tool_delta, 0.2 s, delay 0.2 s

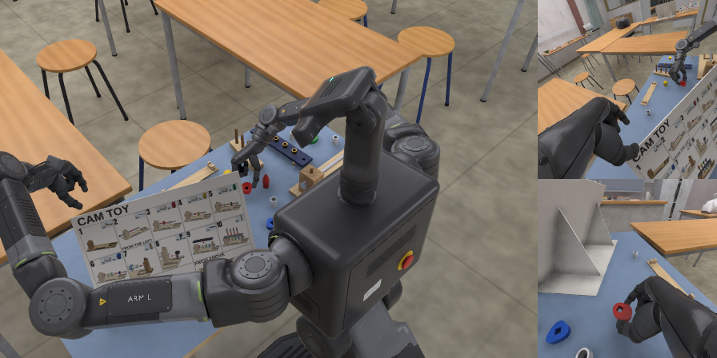R -74 1082 1030, 9 82 -57, -99 0 -15, 16, tips 15 25 124, 15 68 125, 7 44 67, -10 41 60, -22 40 54. L -441 828 754, 34 94 1, 4 0 -100, 23, tips 15 -21 124, 15 -73 125, 6 -43 74, -10 -40 66, -22 -39 60. Base. Camera 1878, 0 72 70, 100 0 0

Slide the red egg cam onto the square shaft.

R502477495502487474485t500504499i501495499m500500500r500500500l500500500 L500500500500500500501t500500500i500500500m500500499r500500500l500500500 B500500500
